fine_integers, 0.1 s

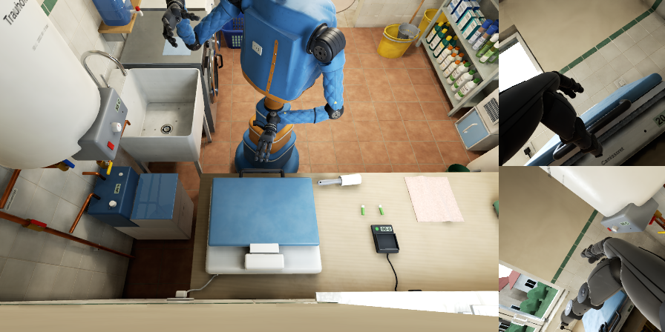R 434 -122 1496, -1 100 4, 99 1 -12, 96, tips 17 -13 122, 29 106 124, 6 107 125, -18 107 121. L 427 275 1026, 69 42 -59, -51 -30 -81, 96, tips 17 10 123, 29 -103 124, 6 -105 125, -18 -104 121. Camera 883 652 2075, -33 -32 -89, -70 71 0
43419,-12187,149572,-12290,-11019,-11313,9600,1684,-1259,12197,2905,10594,12350,560,10686,12460,-1797,10677,12109,42678,27481,102571,-19655,11160,-5641,9600,1700,1033,12265,2876,-10306,12434,560,-10454,12455,-1769,-10365,12112

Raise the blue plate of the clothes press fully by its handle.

43438,-12175,149563,-12287,-11022,-11323,9600,1683,-1259,12197,2905,10594,12350,560,10686,12460,-1797,10676,12109,44010,27846,101524,-19644,11125,-5709,7812,1697,40,12362,2776,-9153,12476,560,-9241,12456,-1669,-9173,12109
